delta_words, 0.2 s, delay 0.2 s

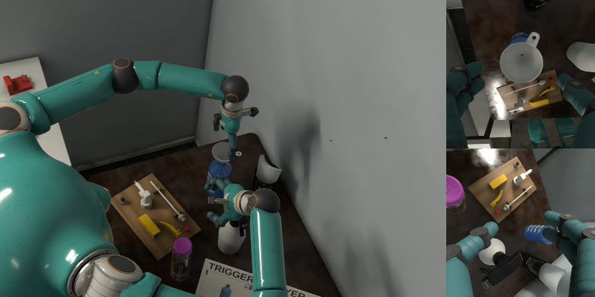R 121 1318 741, -44 78 44, -3 -50 86, 56, tips 0 -37 146, 12 36 147, -12 36 147. L 161 1349 961, 1 100 0, 28 0 -96, 92, tips 0 55 146, 12 -54 147, -12 -54 147. Base. Camera 2300, 9 82 57, 99 -11 0

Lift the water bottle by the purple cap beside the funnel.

R left 57 down 57 near 72 tipnear 29 cw 22 tipright 16 open 22t500488500i500512500m500512500 L right 0 open 1t500500500i500500500m500500500 B500500500
